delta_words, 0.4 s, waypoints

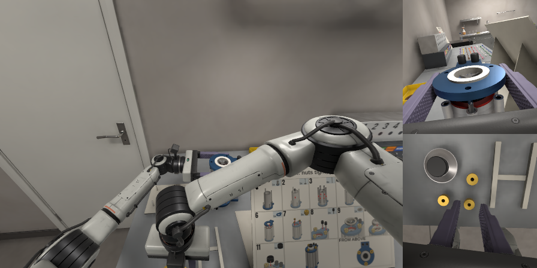R -47 489 146, 0 100 0, 100 0 -4, 34. L 102 353 396, 100 0 0, 0 0 -100, 100. Base. Camera 537, 0 48 88, 100 0 0

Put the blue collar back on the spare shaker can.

R right 0 tipaway 0 L down 10 cw 1 close 10 B500500500
